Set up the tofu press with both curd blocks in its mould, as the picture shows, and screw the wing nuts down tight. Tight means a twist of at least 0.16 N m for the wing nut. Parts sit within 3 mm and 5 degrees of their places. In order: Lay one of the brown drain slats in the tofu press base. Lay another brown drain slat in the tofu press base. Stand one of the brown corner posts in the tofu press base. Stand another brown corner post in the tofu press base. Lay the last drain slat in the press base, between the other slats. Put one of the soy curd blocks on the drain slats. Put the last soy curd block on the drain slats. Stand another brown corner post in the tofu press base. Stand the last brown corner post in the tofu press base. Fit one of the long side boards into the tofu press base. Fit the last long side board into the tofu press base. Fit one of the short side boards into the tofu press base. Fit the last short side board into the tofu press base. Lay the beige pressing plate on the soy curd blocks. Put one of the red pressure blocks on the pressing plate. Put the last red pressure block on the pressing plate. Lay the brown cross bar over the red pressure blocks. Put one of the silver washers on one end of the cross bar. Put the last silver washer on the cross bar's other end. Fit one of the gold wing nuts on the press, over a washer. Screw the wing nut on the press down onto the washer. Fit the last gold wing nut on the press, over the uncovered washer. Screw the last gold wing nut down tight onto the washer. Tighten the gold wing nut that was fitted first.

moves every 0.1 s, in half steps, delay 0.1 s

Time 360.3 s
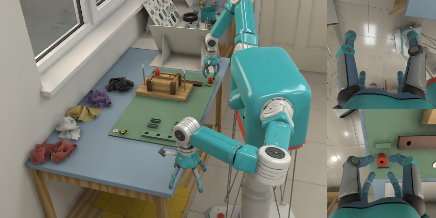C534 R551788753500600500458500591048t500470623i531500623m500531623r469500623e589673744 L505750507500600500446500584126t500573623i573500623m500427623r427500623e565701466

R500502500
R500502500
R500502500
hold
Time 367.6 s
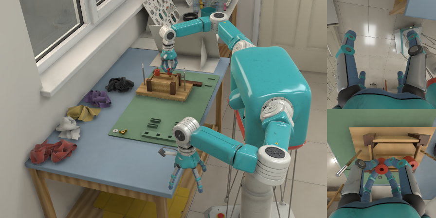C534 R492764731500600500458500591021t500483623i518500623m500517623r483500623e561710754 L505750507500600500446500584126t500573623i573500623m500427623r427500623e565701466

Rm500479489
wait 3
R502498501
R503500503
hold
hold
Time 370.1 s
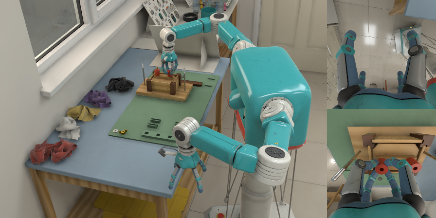C534 R492767732500600500458500591021t500483623i518500623m500517623r483500623e561711755 L505750507500600500446500584126t500573623i573500623m500427623r427500623e565701466

R502502501
R502502501
hold
hold
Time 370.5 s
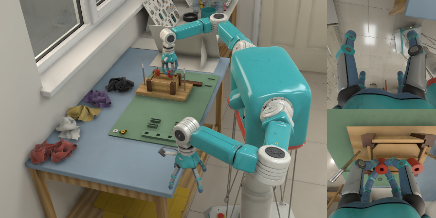C534 R492769732500600500458500591021t500483623i518500623m500517623r483500623e561711755 L505750507500600500446500584126t500573623i573500623m500427623r427500623e565701466

R500498500
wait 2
Rt500511495i486500494m501484493r514500493
Rt500504498i495500498m500494498r505500498
Rt500499500i501500500m500501500r499500500
Rt500498500i502500500m500502500r498500500
Rt500497500i503500500m500503500r497500500
Rt500496500i504500500m500504500r496500500
Rt500489500i511500500m500512499r489500500
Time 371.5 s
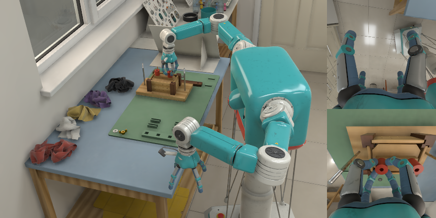C534 R492769732500600500458500591029t500479623i521500623m500521624r479500623e561711755 L505750507500600500446500584126t500573623i573500623m500427623r427500623e565701466

Ri509500500m500510499
hold
hold
hold
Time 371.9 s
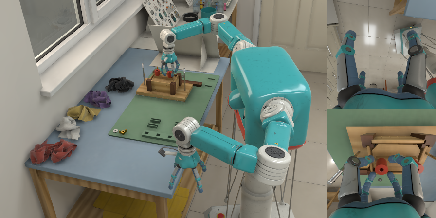C534 R492769732500600500458500591048t500469623i530500623m500531623r469500623e561711755 L505750507500600500446500584126t500573623i573500623m500427623r427500623e565701466

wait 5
R502492501t500492500i508500500m500508500r492500500
R502486501t500484500i517500500m500516500r483500500
R501480498t500477500i524500500m500524500r476500500
R501476498t500474500i527500500m500527500r473500500
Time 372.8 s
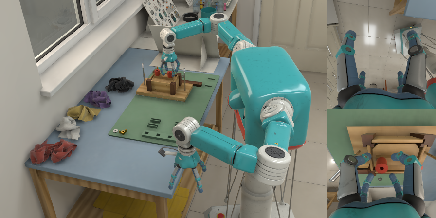C534 R492767731500600500458500591076t500455624i544500624m500544624r456500624e561711755 L505750507500600500446500584126t500573623i573500623m500427623r427500623e565701466

R504472502t500473500i528500500m500528500r472500500
R505470504t500483499i520500499m500520499r480500499
R507474509t500492499
R508478517t500496499
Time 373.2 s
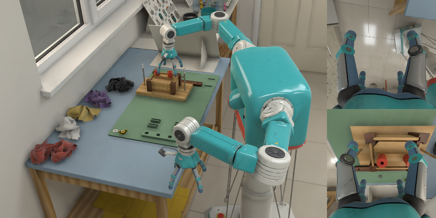C534 R493762732500600500458500591126t500429624i571500623m500572623r428500623e562708755 L505750507500600500446500584126t500573623i573500623m500427623r427500623e565701466

R510488522t500498500
R509494524500498500500t500499500
R509498526500494500500
R510500526500488500500
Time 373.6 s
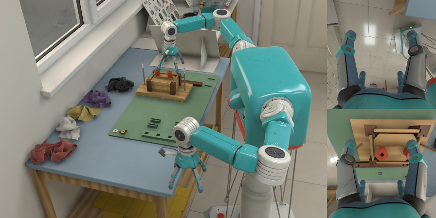C534 R495760738500600500457500590126t500427623i572500623m500572623r428500623e565705755 L505750507500600500446500584126t500573623i573500623m500427623r427500623e565701466

R510500526500478500500
R512500527500470500500
R513500525500466500500
R512500523500464500500
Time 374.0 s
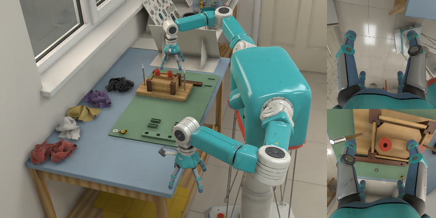C534 R497761743500600500439500579126t500427623i572500623m500572623r428500623e569702755 L505750507500600500446500584126t500573623i573500623m500427623r427500623e565701466

R511502524500464500500
R512504527500464500500
R510500526500464500500
R511498524500464500500
